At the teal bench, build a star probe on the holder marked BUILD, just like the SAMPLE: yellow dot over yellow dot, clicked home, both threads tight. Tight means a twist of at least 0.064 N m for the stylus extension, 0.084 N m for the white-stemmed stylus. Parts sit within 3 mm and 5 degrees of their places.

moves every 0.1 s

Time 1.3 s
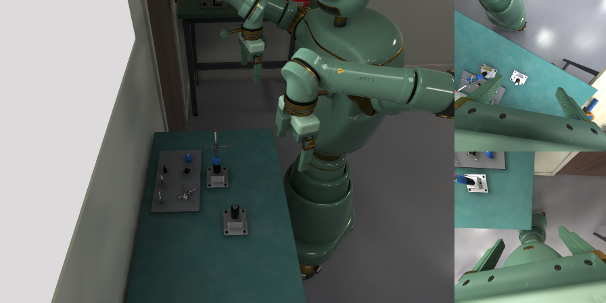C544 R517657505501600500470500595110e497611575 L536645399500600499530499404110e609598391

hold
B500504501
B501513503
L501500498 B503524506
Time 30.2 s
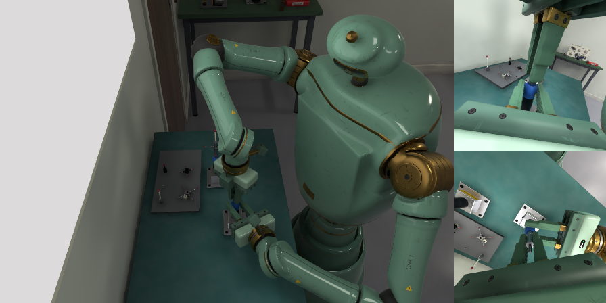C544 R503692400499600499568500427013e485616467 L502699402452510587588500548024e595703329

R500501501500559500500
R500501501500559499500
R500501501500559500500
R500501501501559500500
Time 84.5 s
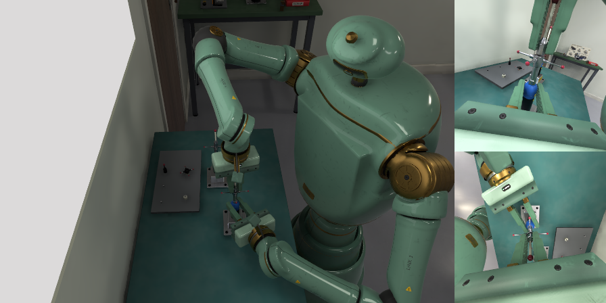C544 R504681400500600501403500474012e487611469 L502699402452511587588500548024e595703329

R500499500500500500514
R500499500500500500508
hold
hold
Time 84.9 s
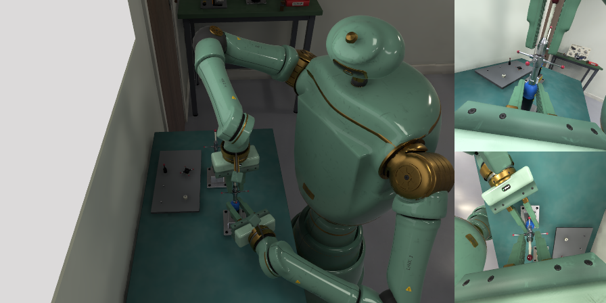C544 R504681400500600501403500474020e487611469 L502699402452511587588500548024e595703329

R500500500500496500500
R500499500500475500500
R501499500500453500500
R501500500500443500500
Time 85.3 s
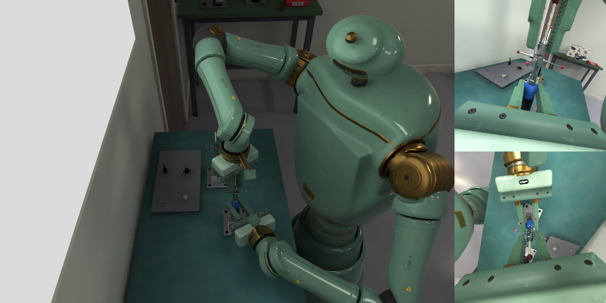C544 R504681400499600501426500433020e487610469 L502699402452511587588500548024e595703329

R501500500500441500500
R500500500500440500500
R500500501500440500500
R500500501500441500500
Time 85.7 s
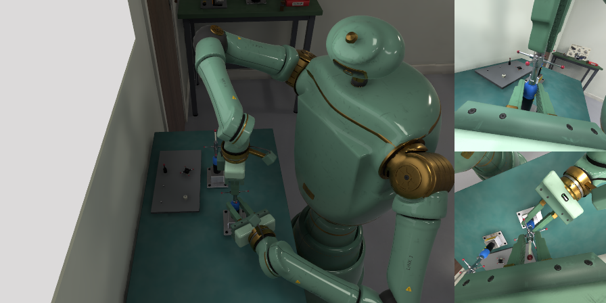C544 R504681400499600500505500400020e487610469 L502699402452511587588500548024e595703329

R500500500500441500500
R500500500500441500500
R500500500500441500500
R500499501500440500500
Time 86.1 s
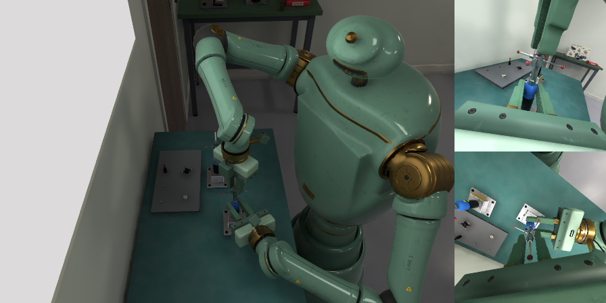C544 R503681400499600500581500441020e487610469 L502699402452511587588500548024e595703329

R500499501500440500500
R501500500500441500500
R501500500500441500500
R500500500500441500500
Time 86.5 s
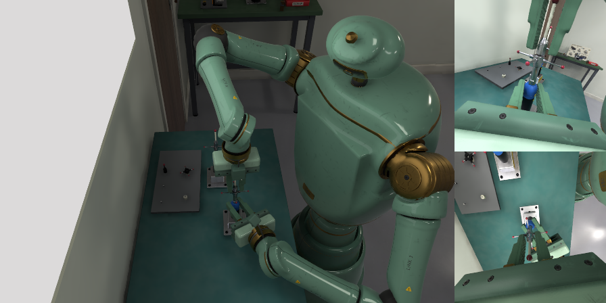C544 R503681400500600499597500526020e488609469 L502699402452510587588500548024e595703329

R500500500500441499500
R500500500500441499500
R500500500500441500500
R500499500500440500500
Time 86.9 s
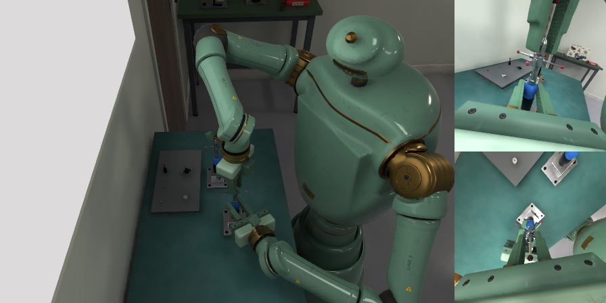C544 R503681400501600500541500591020e488609469 L502699402452510587588500548024e595703329

R500499500500440500500
R500499500500441500500
R500500500500441500500
R501500500500441500500
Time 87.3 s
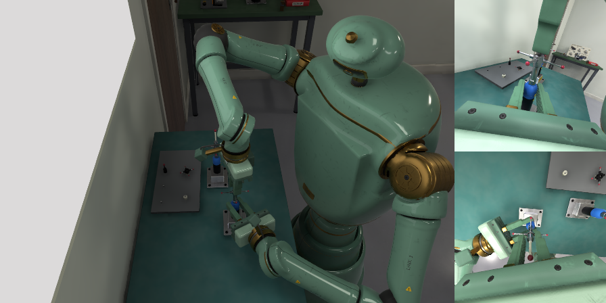C544 R503681400501600500455500589020e488609469 L502699402452510587588500548024e595703329

R501500501500443500500
R500500501500456500500
R500500500500472500489
R500500500500487500500
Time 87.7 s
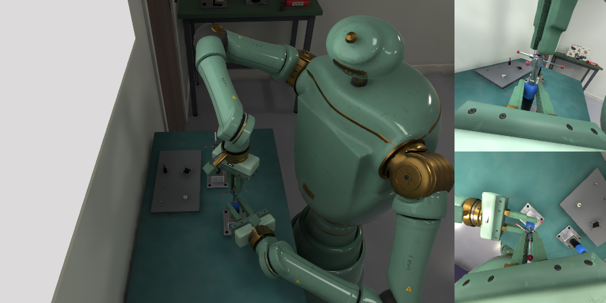C544 R503681400500600500414500551012e488609469 L502699402452510587588500548024e595703329

hold
hold
R500499500500504500500
R500499500500525500500
